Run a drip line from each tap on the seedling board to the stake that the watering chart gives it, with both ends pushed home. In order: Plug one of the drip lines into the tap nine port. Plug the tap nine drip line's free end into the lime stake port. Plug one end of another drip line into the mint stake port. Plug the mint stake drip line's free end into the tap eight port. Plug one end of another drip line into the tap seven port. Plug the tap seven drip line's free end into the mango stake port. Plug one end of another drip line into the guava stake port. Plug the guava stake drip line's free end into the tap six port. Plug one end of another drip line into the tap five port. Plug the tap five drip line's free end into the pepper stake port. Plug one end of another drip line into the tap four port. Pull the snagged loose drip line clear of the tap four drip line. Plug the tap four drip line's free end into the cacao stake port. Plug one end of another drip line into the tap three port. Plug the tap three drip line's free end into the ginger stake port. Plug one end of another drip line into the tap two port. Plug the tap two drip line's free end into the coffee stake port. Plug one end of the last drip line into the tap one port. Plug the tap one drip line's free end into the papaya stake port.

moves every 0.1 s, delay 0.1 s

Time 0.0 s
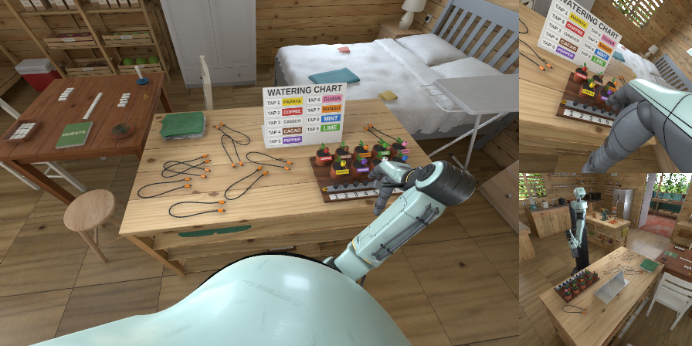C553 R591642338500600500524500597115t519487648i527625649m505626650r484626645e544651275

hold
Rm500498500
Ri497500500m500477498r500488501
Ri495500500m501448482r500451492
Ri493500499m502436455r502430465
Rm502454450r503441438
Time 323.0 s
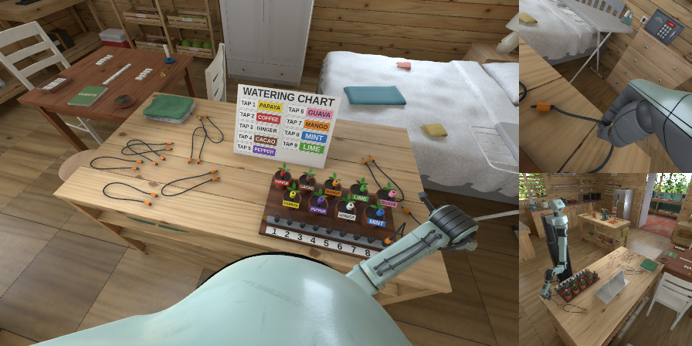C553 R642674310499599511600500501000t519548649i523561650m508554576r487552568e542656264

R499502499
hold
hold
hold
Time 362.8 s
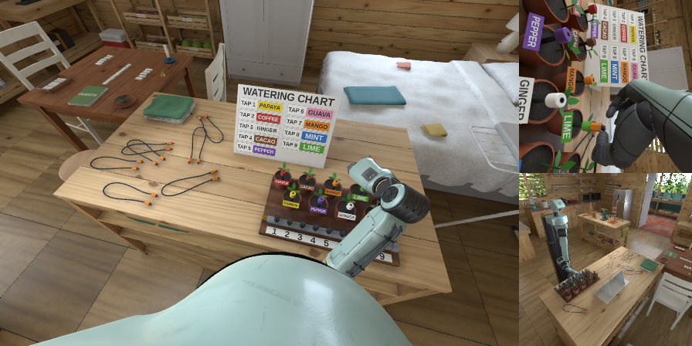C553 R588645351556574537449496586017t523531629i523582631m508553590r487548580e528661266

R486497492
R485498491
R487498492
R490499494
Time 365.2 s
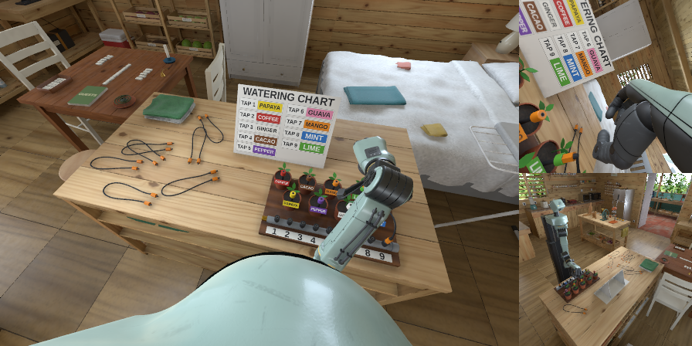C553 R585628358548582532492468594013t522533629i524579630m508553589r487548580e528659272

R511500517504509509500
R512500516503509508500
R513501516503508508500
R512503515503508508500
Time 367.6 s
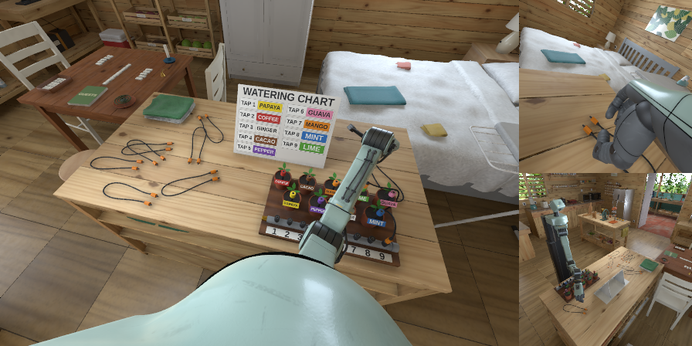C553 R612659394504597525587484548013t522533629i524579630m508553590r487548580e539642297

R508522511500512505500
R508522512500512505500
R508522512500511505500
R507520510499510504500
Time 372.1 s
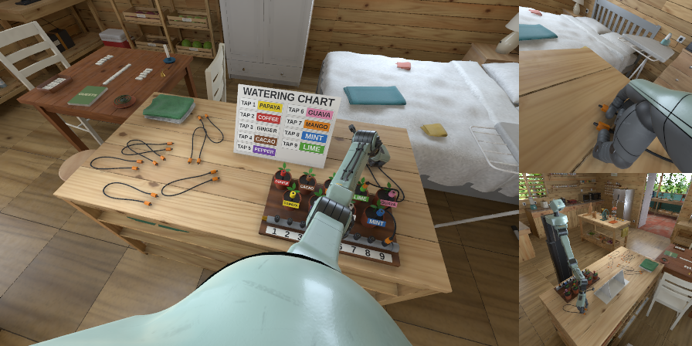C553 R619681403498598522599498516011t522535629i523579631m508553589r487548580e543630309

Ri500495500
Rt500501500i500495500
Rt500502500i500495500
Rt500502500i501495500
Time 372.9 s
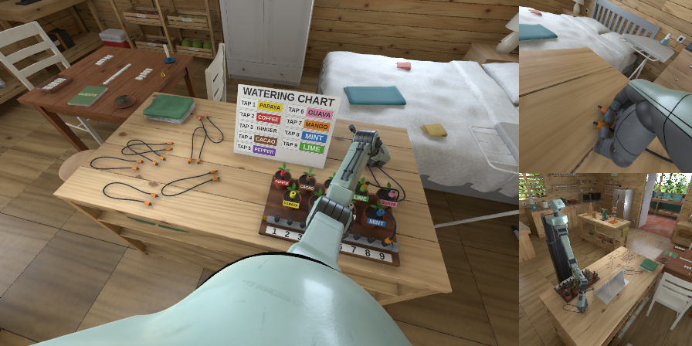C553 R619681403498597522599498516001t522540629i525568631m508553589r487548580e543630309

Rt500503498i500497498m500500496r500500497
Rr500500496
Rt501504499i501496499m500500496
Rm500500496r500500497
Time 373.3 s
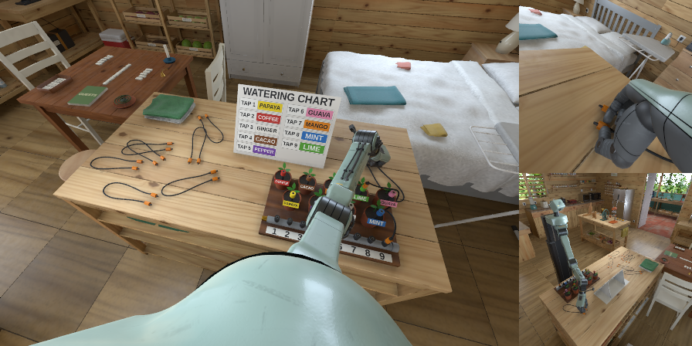C553 R619681402498598522599498516001t522540628i525568631m508553586r487549577e543630309

Rr500501497
hold
hold
hold
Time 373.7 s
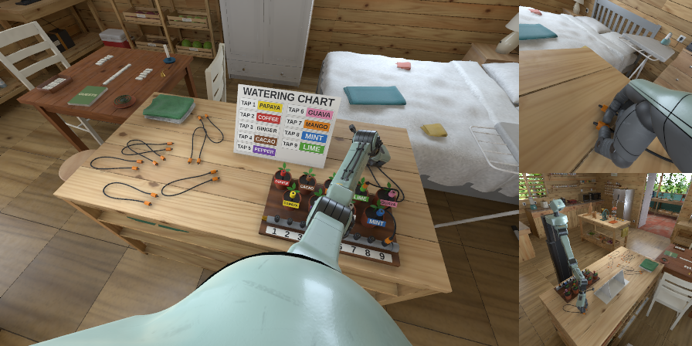C553 R619681402498598522599499516001t523540629i525567631m508553582r487550573e543630309

R500499501i500496498
R500497501
R500493500t500504499i500496498m500500501r500500501
R499491500t500504499
R499490500t500503499i501497499
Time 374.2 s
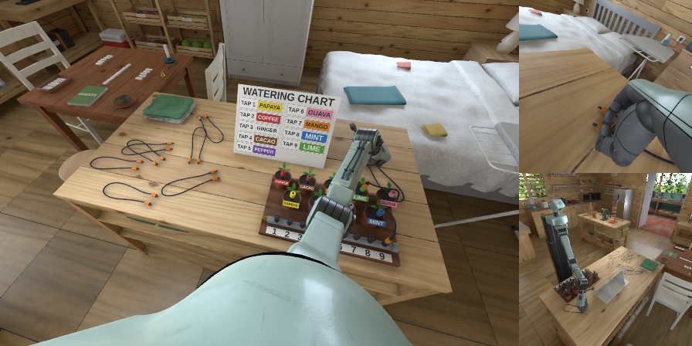C553 R619679402498598522599498516000t523544628i525564629m508553583r487549574e543629309

R500490500t500503499
R500503500t499501501i500499502m500500507r500499506
Rt499503502
Rt499503501m500500505
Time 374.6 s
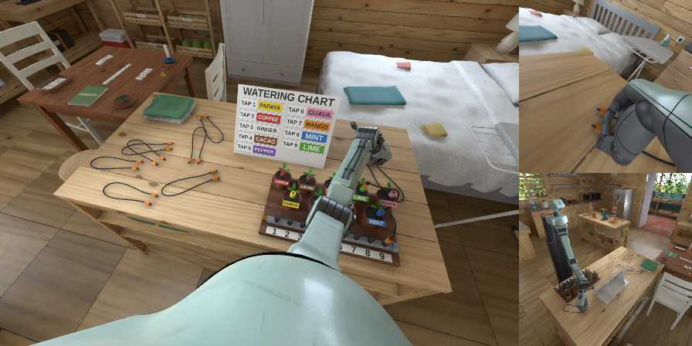C553 R619679402498598522599499516000t522545628i526563630m508552587r487549577e543629309

Rt500505500
Rt501504498i501496498m500500499r500500499
R500499500t501504497i501495497m500500498r500500498
Rt501498498i500501498m500500499r500500499
R501499500t500491500i498511499
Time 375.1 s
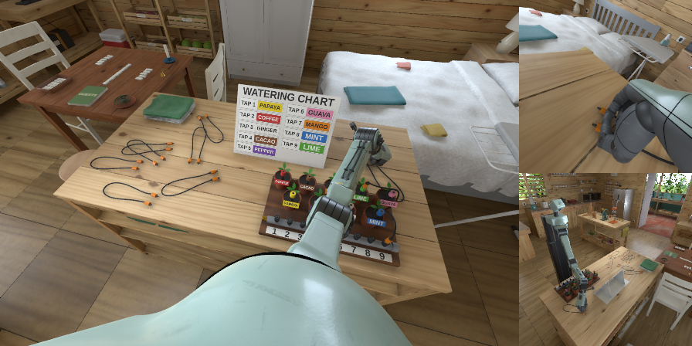C553 R619678402498598522599499516000t522548629i526562631m508552589r487549579e543630309

Rt500487500i498515500m500500501r500500501
Rt500489502i498513501
Rt500494501m500500501r500500501
Rt500498500
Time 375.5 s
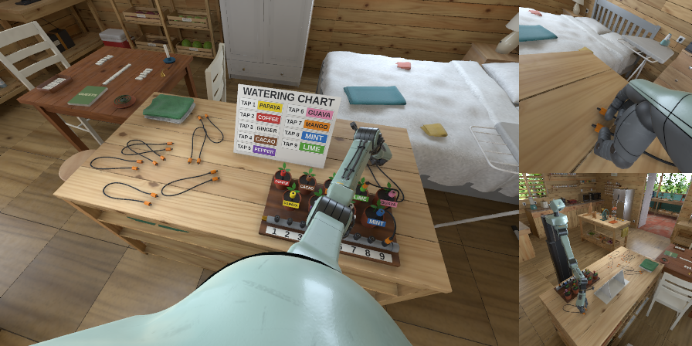C553 R619678402498598522599499516009t522536628i524576630m508552589r487548579e543629309

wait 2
R499501500
R498501500
R497502500
R498503500
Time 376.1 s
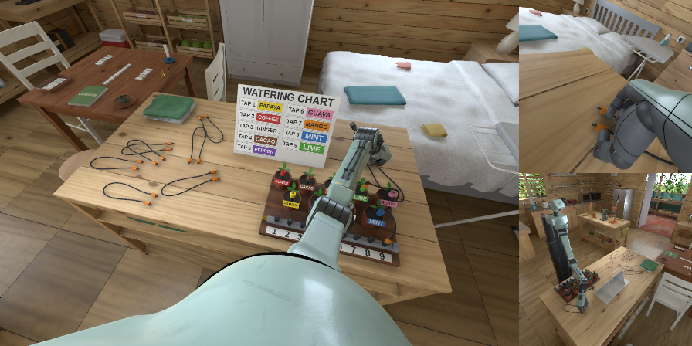C553 R619679402498598522599499516012t522534628i523578631m508552589r487549580e543630309

R498505499
R498506499
R497506499
R496505499
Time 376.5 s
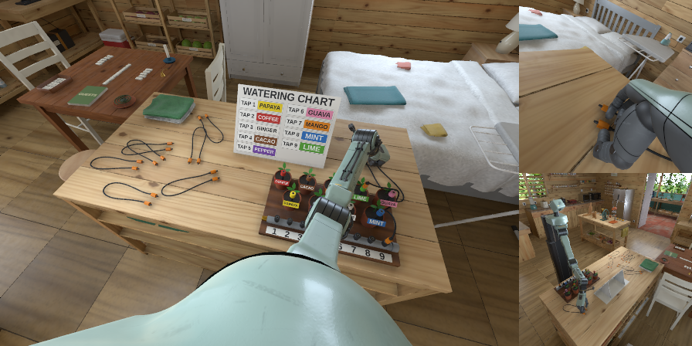C553 R618680402498598522599499516012t522534628i523578631m508552589r487548580e542631309

R495503500
R496501500
R497501499
R498501499
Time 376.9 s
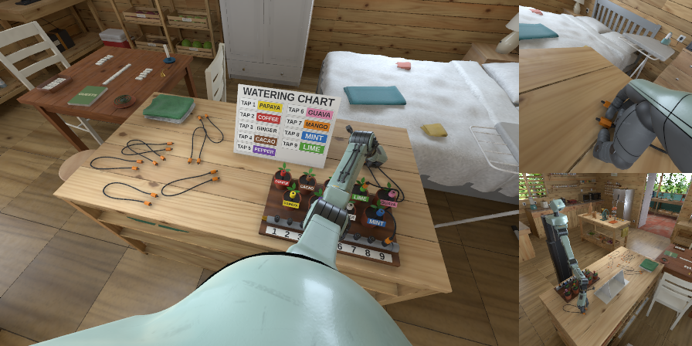C553 R616682402498598522599498516012t522534628i523578631m508552589r487549580e541632308

hold
hold
hold
hold
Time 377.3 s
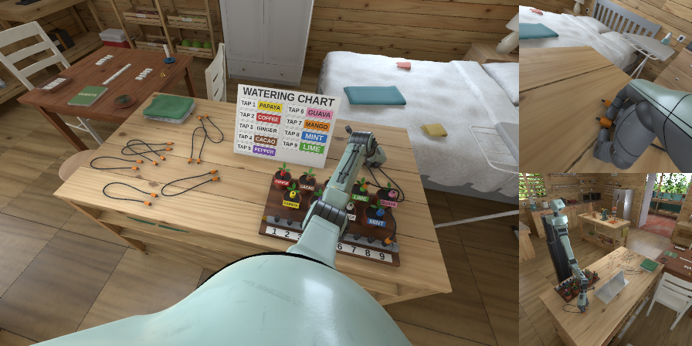C553 R615682402498598522599499516012t522534628i523578631m508552589r487549580e541632308

R501500500501500499500
R502501501
R501502500
R500501500
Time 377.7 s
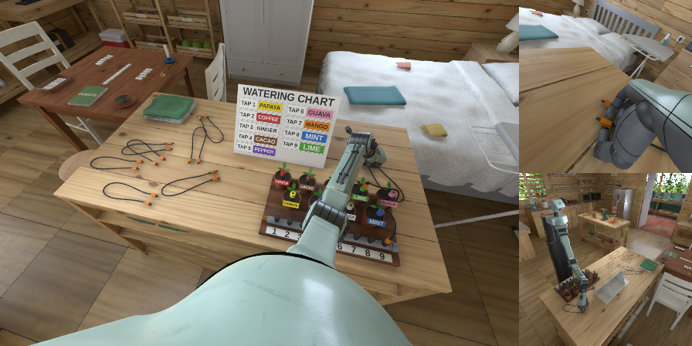C553 R616682402499597523599498516012t522534628i523578631m508552589r487549580e541633308

R500502500
hold
R500501500
R500501500
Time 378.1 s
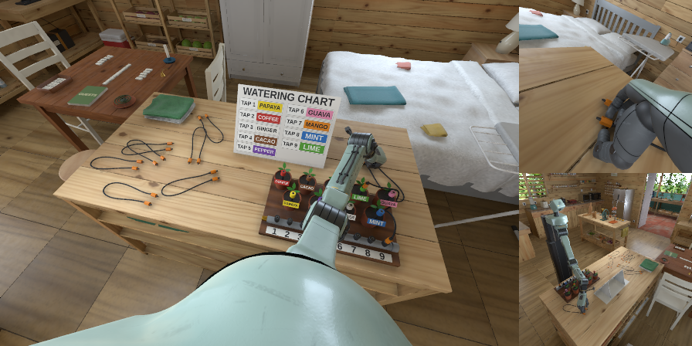C553 R616683402499597523599498516012t522534628i523578631m508552589r487549580e541633308

R500502500
hold
hold
Rt500503500i500496500
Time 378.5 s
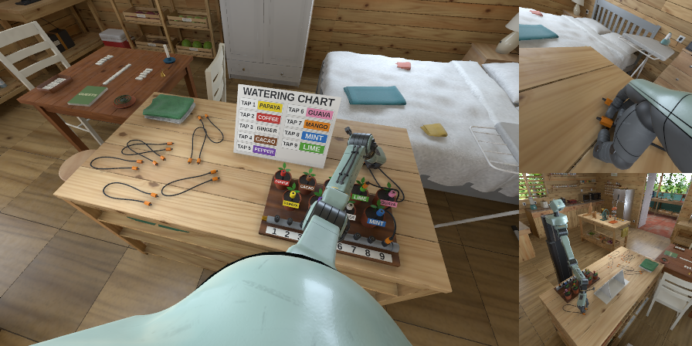C553 R616683402499597523599497516012t522534628i523578631m508552589r487548580e541633308

Rt500505500i501495500
Ri501495500
Ri501495500
Ri500495500
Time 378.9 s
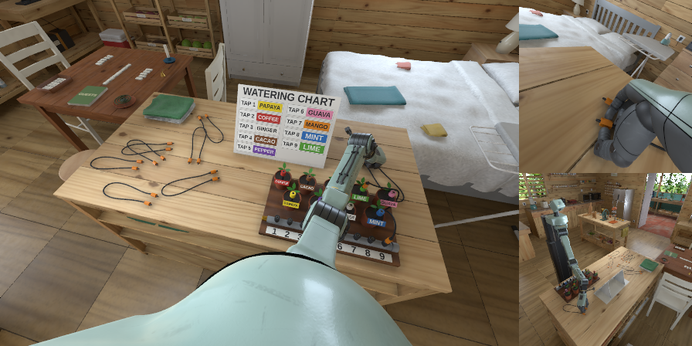C553 R616684402499597523599498516006t522538628i524574631m508552589r487548580e541632308

Rt500501500i500495500
R500501500t500498500i500499499
Rt500500499i500498498m500500499r500500499
Rt500503498i501496497m500500496r500500496
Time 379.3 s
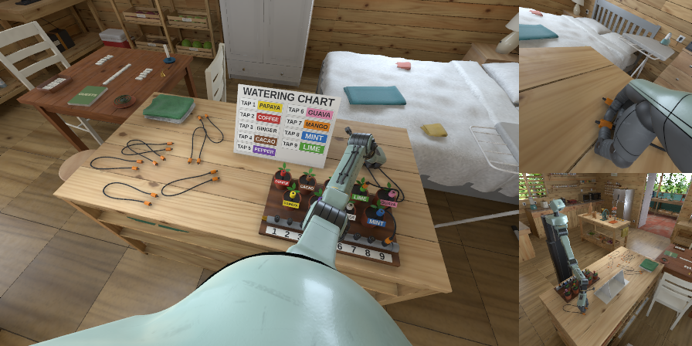C553 R616684402499597523599498516003t522539628i524570631m508552589r487549580e541632308

R499501500t500504498
Rt501505499i501495499m500500496r500500496
R500501500t500503500i500498500m500500496r500500497
Rm500500496r500500497
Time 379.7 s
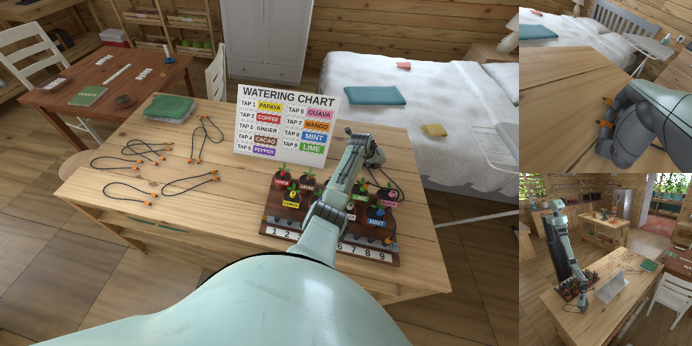C553 R616684402499597523599498516002t522539627i525569629m508552585r487549576e541633308

Rm500500497r500501497
R500502500
hold
hold
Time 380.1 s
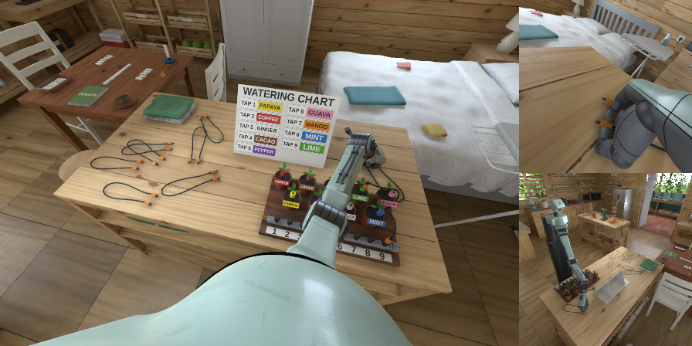C553 R616684402499597523599497516002t522539628i524569630m508552581r487550572e541633308

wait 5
R500499500m500500501r500500501
R500497500r500500502
R500494500t501504499i501497500m500500502
R500492500r500500502
R500490500t501504499i501496499r500500501
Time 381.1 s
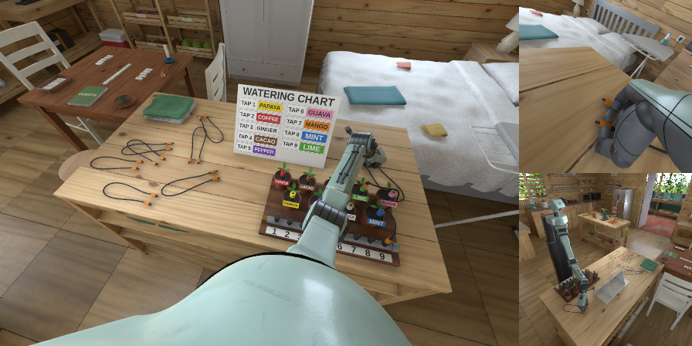C553 R616682402499597523599498516001t522541628i525569630m508552582r487550573e541633308

R500489500t500505498i500494497m500500499r500500499
R500493500m500500497r500501497
Rt500505498i501494497m500500496
Rm500500496r500501497
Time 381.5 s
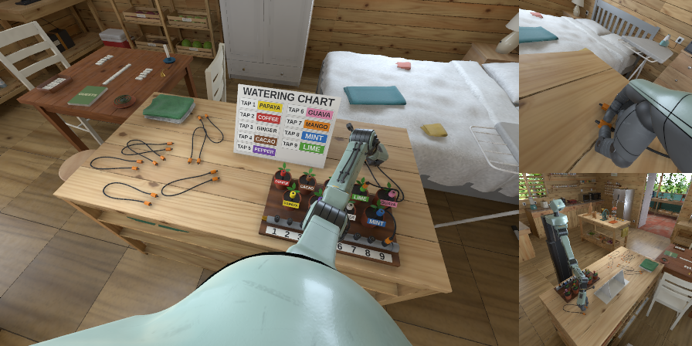C553 R616679402499597523599497516000t523541628i524568631m508552582r486550573e541632308

Rr500501497
R500499500m500501497r500501497
R500497499501498500500
R501494498501496499500
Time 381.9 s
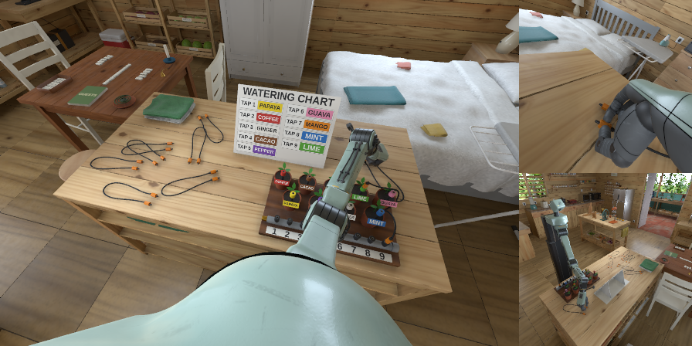C553 R616678402499597523599498516000t523541628i525568631m508553577r486551569e541632308

R501490496501494498500
R500486495501492498500
R500484494501490497500
R501482493501489496500
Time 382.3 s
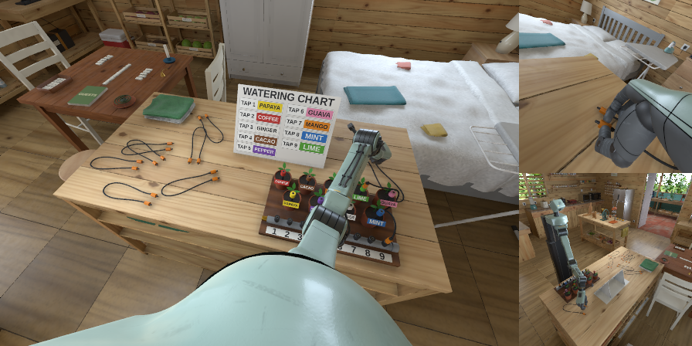C553 R616674401499597524597495525001t523541628i525568631m508553576r486552568e541635305

R502481492501489496500t500506498i501493497m500501500r500500499
R501482492501488496500t500505498i501494497
R501483492500488495500t500506497i501493496
R503482491500489495500t501508497i502492496
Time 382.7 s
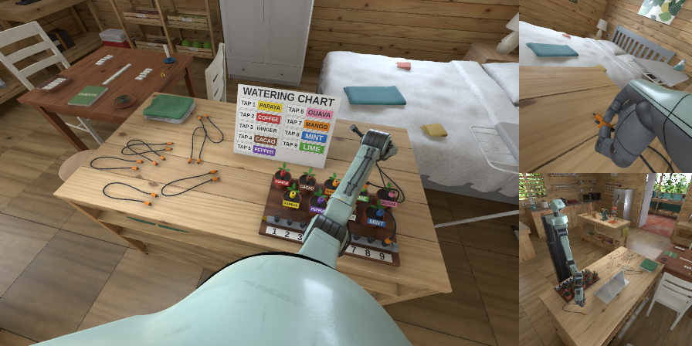C553 R617666398501597525590488541001t523541628i524568631m508554576r486552567e541639300

R503483490500489495500t501506497i502493496
R503484489500489494500t500506498
R503484488500489494500i501493496
R503485488500489494500
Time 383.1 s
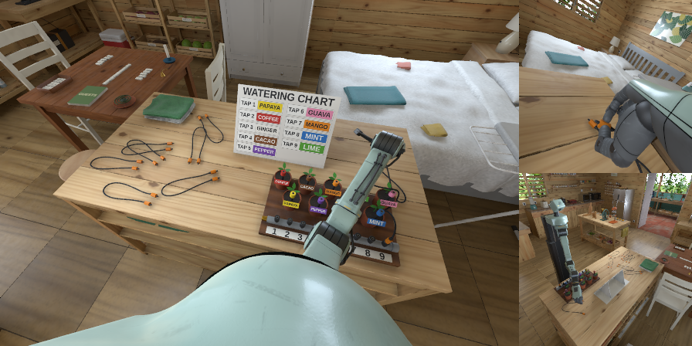C553 R618658393506596526580480556001t523541628i525568631m508554576r486552567e542642296

R504486487500490494500
R504486487499490493500t501507497i501492496
R505486487499490493500t500505498i500494497
R504487488500490493500
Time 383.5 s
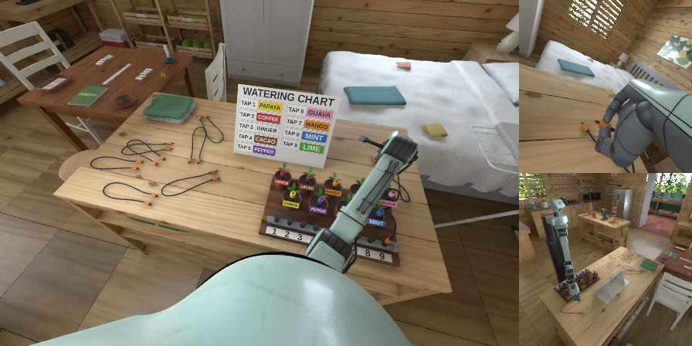C553 R620652388512596526568473568001t523541628i525568632m508554576r486552567e544644291

R503487488500490492500
R503486488499491492500i501493496
R504486487499491492500i501494497
R504486487499491491500
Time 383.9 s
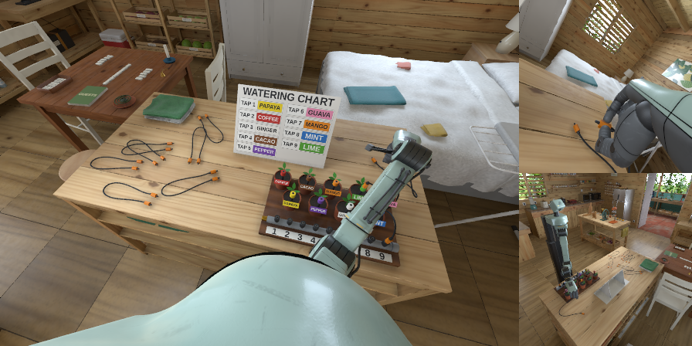C553 R622645383519594528553466578001t523541629i524568632m508554576r486552567e545645287

R503486488499491491500
R503487489500492492500
R503488489500492491500
R503489489499492491500
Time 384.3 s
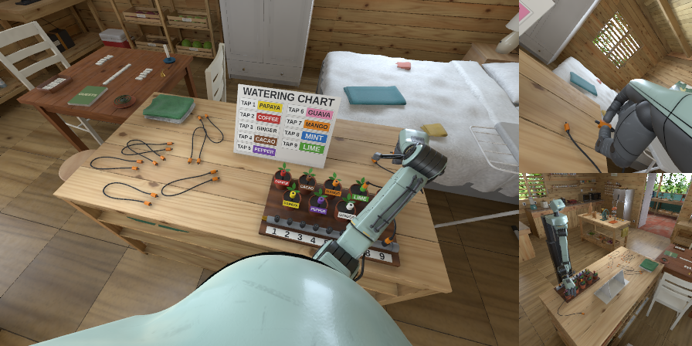C553 R623639377528591530537461584001t522541629i524568632m508554576r486552567e546646284

R501490488499492491500
R500491486499492490500
R499493484499492490500i502493496
R498494484499492490500i501494496
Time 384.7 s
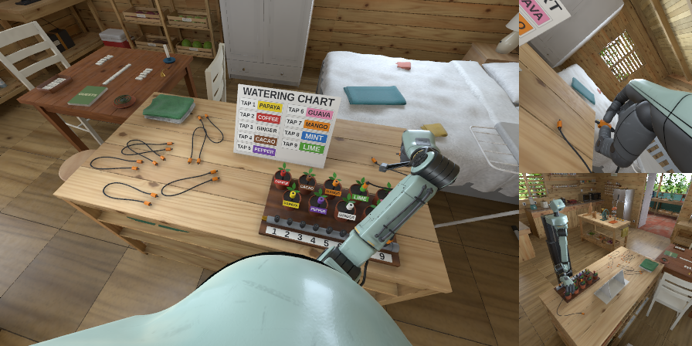C553 R624634372538586533520458588001t522541629i524568632m508554576r486552567e547648280

R498494483499493490500i501493496
R498494483499493490500t501507497i501492495
R498495483499493490500t501506498i502493496
R498494484500494490500t501507497i502492495
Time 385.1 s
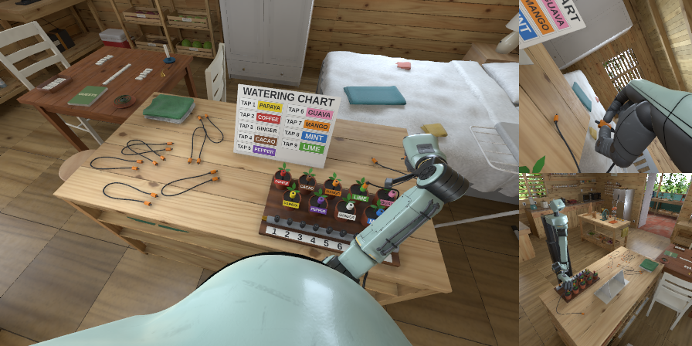C553 R624631365547580537503457590001t522541629i524568632m508554576r486552567e545651275

R498495484500494490500t500506498i501493496m500500499
R498496484499494490500t500505498i500494496
R498496483499494489500
R498495483499494489500
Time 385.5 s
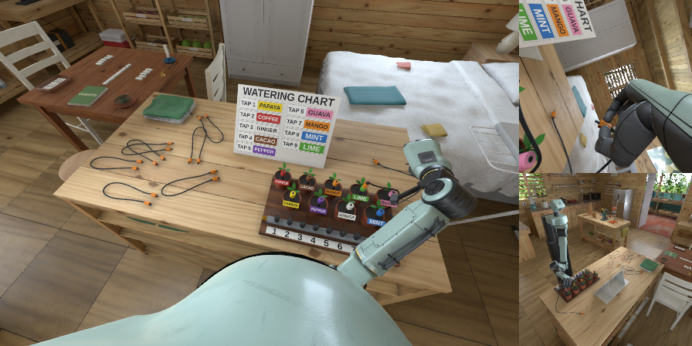C553 R623628358556572541487459590001t523541629i524568631m508554575r486552567e543654270

R497495483499494489500i501493496
R496496483499495489500i501494497
R495498483499495489500i501493496
R493500484499494489500i501494497
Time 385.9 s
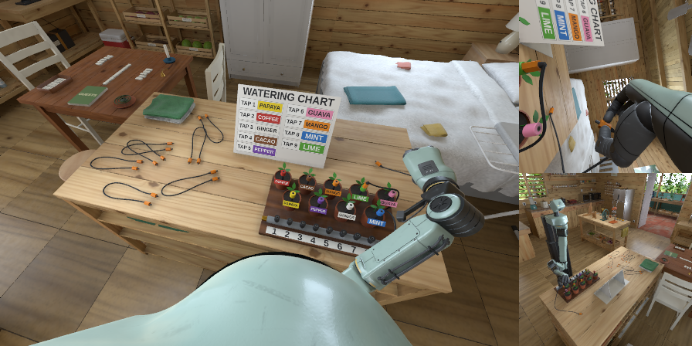C553 R622626350564562546472463589001t523541629i524568631m508554575r486552567e541656265

R491502485498494489500t501506497i502493496
R489504486498494490500t501508496i502492495
R487506487499493490500t500506497i501493496
R486508486499494490500
